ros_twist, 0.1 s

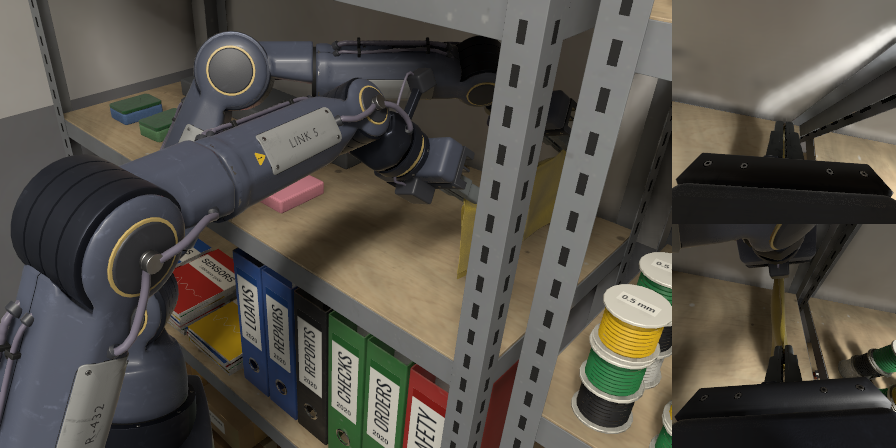R 510 242 1088, 72 34 -61, 63 -69 36, 2. L 682 397 1087, 72 35 -61, 63 -69 36, 3. Camera 332 -462 1485, 1 85 -53, 100 0 1

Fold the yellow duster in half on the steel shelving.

right_twist: {linear: {x: 0.001, y: -0.006, z: 0.004}, angular: {x: 0.00, y: 0.00, z: 0.00}}
right_gripper: {position: 0.000}
left_twist: {linear: {x: 0.003, y: -0.002, z: 0.006}, angular: {x: 0.00, y: 0.00, z: 0.00}}
left_gripper: {position: 0.001}
